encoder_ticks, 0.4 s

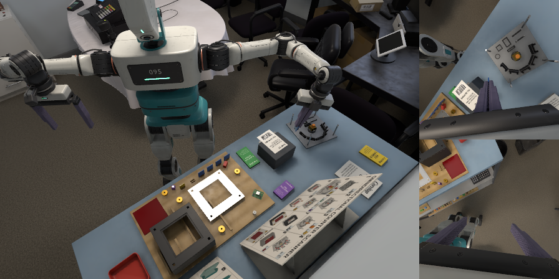R joints 124 68 -89 119 -62 112 -124, 330 -304 307, 0 0 -100, -1 -100 0, 128. L joints 104 115 -96 99 -83 102 -19, 220 576 127, -1 -21 -98, 10 97 -21, 2. Torso joints 396. Base. Camera 929 248 930, -62 -6 -78, 0 100 -7
3460,2825,1034,3398,1341,3319,641,128,3236,3356,956,3180,1100,3203,1831,2,396,0,0,2048

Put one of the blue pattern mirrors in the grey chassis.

3457,2826,1033,3400,1338,3317,641,128,3190,3318,989,2852,1085,3213,1655,0,398,0,0,2048
